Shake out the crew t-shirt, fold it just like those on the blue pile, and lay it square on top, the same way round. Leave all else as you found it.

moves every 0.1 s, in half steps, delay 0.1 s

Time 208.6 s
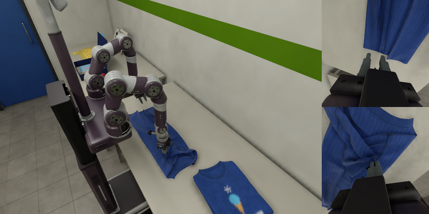C539 R495746436505600501469503405002e485620433 L455729548519597514417524449028e438604535

R477524493e519522508
R477526493e513526506
R481528492e504530499 Le500502498
R483528492
R489518493
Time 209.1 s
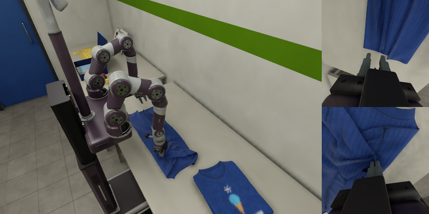C539 R490753434505600501469503405002e487626434 L455729548519597514417524449028e438604535

hold
hold
hold
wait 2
R498498498500500500520
hold
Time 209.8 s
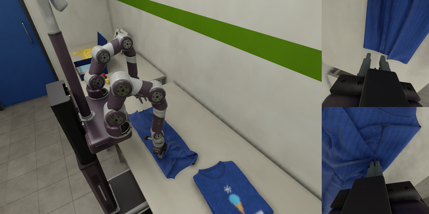C539 R489755434505600501469503405002e488628433 L455729548519597514417524449028e438604535

hold
R498500500
hold
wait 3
R496478497
R495456495
